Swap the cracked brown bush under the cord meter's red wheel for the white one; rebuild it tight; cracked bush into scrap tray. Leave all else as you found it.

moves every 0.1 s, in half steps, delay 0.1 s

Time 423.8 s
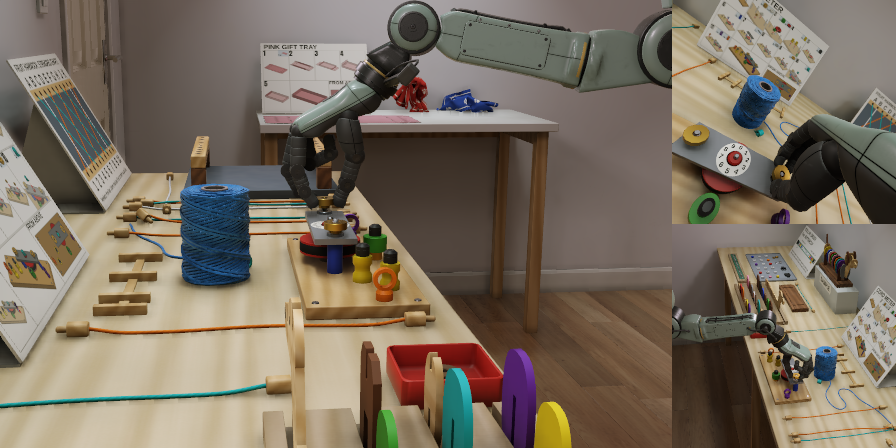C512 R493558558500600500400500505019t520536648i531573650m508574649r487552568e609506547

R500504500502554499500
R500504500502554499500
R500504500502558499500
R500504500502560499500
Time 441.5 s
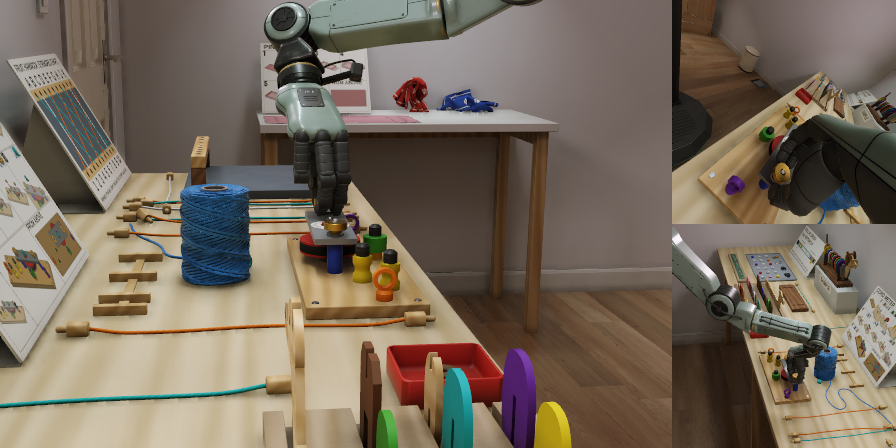C512 R493559558499600499530500405036t520529648i531584650m508584650r487548579e559477564

R502498499499482498500
R500498500500494500500
hold
hold
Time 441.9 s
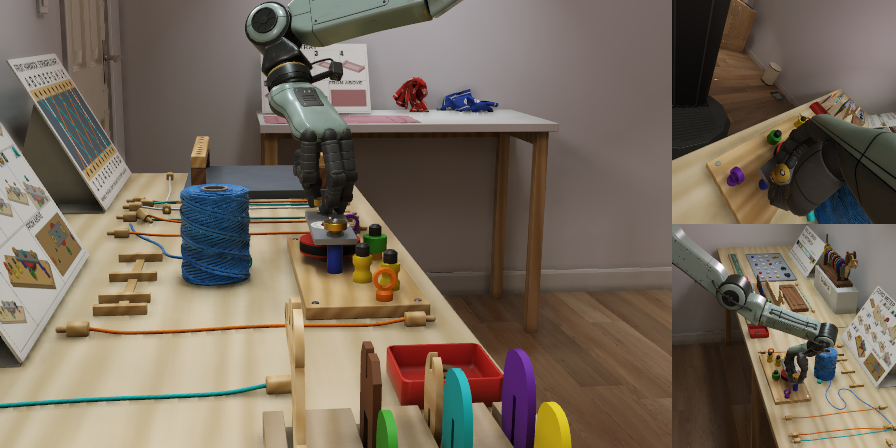C512 R493559558500600499546499411036t520529648i531584650m508584650r487548579e552470564

Rt500501500i500499500m500498500
Rt500504500i500496500m500495500
Rt500508500i500492500m500492500
Rt500509500m500495500
Rt500504500m500495500
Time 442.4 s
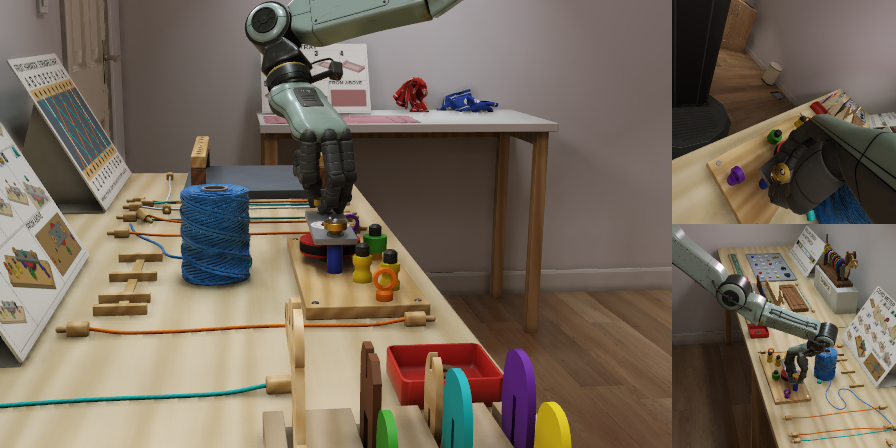C512 R493559558500600499546500411029t520532649i531580650m508579650r487548579e552470564

Rm500499499
Rt501511497i499495499m499494498r500501498
Rt502521493i499490497m499491496r500500496
Rt502525492i498488496m499489496
Rr500500496
